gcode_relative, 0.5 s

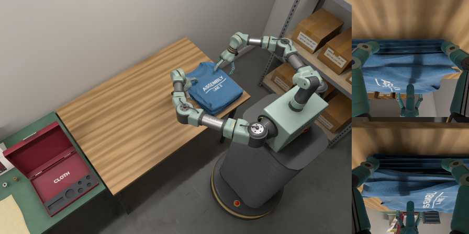R 611 -127 878, -1 42 -91, -88 43 21, 120, tips 0 -68 147, 59 34 147, -59 34 147. L 609 153 881, 2 -42 -91, 86 47 -21, 119, tips 0 67 147, 58 -34 147, -59 -34 146. Base. Camera -206 917 2445, 39 -32 -87, -60 -80 2

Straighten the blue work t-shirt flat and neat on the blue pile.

T1 G91 G1 X-0.6 Y11.8 Z0.9 A0.0 B0.0 C0.0 S120.3
T2 G91 G1 X0.0 Y-15.0 Z0.6 A0.0 B0.0 C0.0 S119.3
